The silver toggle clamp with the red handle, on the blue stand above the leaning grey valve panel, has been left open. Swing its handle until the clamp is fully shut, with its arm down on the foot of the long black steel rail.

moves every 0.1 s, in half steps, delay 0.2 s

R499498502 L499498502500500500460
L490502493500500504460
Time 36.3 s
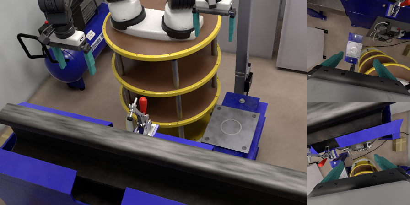C546 R409698493500600500408500540110e416620581 L528697519500600500408500539110e519603603

L474506479498500510460
R500500504 L451512457495500520500
L428518437495502529500
L418522426495502535460
L415522423494500537460
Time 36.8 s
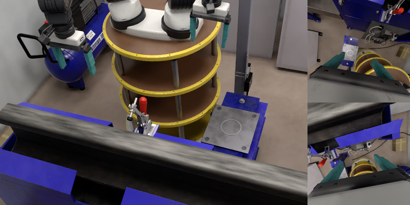C546 R409698493500600500408500540110e416620581 L520699512489599498409491540089e520603598

L415520423492500536460
L416518425492502536461
R499498502 L416518425494502537500
L417520428494500537500
L413520431491500538500
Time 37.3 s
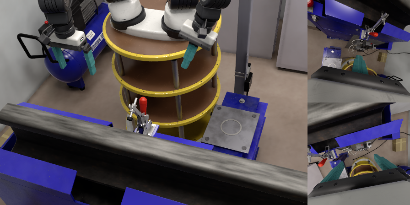C546 R409698493500600500408500540110e416620581 L498705490458590494417464542000e521607577

L412520434491500538500
L417522441493500534500
L428524451495500531500
L445520467495500524500
L462514482495498515500
